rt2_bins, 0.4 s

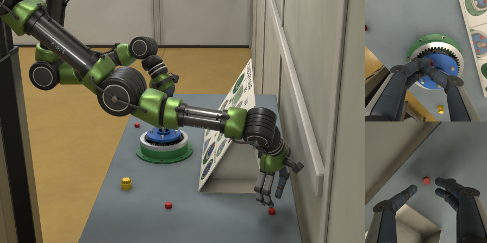R 742 -197 51, 0 0 -100, -53 -85 0, 34, tips 0 -26 145, 12 25 146, -12 25 147. L 380 180 97, 0 0 -100, 87 -50 0, 0, tips 0 -2 142, 12 0 145, -12 -1 144. Base. Camera 748 -1570 852, -16 91 -39, 99 16 -2

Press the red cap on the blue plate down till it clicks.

0 128 128 128 128 128 128 186 128 128 128 128 128 128 128 128 128 128 128 123 128 128 128 255 128 131 130 128 126 129 128 126 129 128 128 128
